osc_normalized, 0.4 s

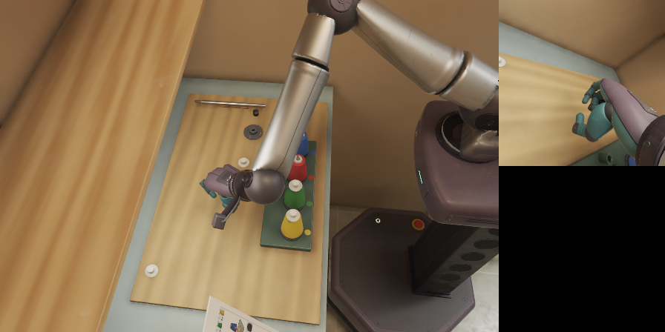R 593 128 897, 6 -5 -100, 84 -54 8, 11, tips 18 28 106, 18 66 108, 6 43 74, -10 41 65, -21 39 59. Base. Camera 420 578 1758, 11 -54 -83, -99 -13 -5

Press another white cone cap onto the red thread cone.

[0.441, 0.374, -0.167, -0.006, 0.005, 0.392, 0.76, 0.000, 0.000, 0.000, 0.000, 0.000, 0.000, 0.000, 0.000, 0.000, 0.000, 0.000, 0.000, 0.000, 0.000, 0.000, 0.000, 0.000, 0.000]
